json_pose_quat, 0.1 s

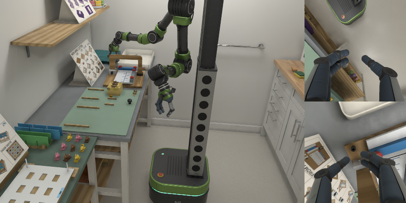R 635 -461 104, -1 10 -99, -98 21 3, 26, tips 0 -22 145, 12 21 147, -12 21 147. L 131 485 162, 0 -7 -100, -79 61 -4, 30, tips 0 24 145, 12 -23 147, -12 -23 147. Base. Camera 81 1879 949, 8 -89 -46, -99 -10 3
{"right": {"position": [0.635, -0.461, 0.104], "rotation": [0.030, -0.625, 0.779, 0.043], "gripper": 0.026, "thumb": [0.000, -0.022, 0.145], "index": [0.012, 0.021, 0.147], "middle": [-0.012, 0.021, 0.147]}, "left": {"position": [0.131, 0.485, 0.162], "rotation": [0.016, 0.440, -0.897, 0.030], "gripper": 0.030, "thumb": [0.000, 0.024, 0.145], "index": [0.012, -0.023, 0.147], "middle": [-0.012, -0.023, 0.147]}, "base": [0.000, 0.000, 0.000]}

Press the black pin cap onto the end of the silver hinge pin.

{"right": {"position": [0.638, -0.466, 0.083], "rotation": [0.002, -0.626, 0.780, 0.020], "gripper": 0.027, "thumb": [0.000, -0.023, 0.145]}, "left": {"position": [0.131, 0.485, 0.161], "thumb": [0.000, 0.025, 0.145]}}
